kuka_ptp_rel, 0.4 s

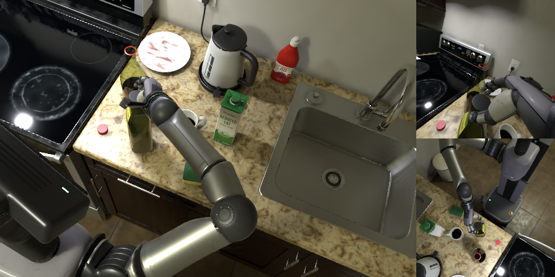R joints 139 42 54 113 -80 -25 71, 500 28 1202, -2 59 -81, 98 18 11, 48, tips 13 9 105, 20 69 106, 5 69 105, -8 34 56. Torso joints 844. Camera -13 -303 2091, 47 10 -88, 38 -92 9

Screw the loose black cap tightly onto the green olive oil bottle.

PTP_REL {A1 0.35, A2 -0.10, A3 -0.10, A4 0.07, A5 -0.28, A6 0.08, A7 0.29}
GRIP(47.3)
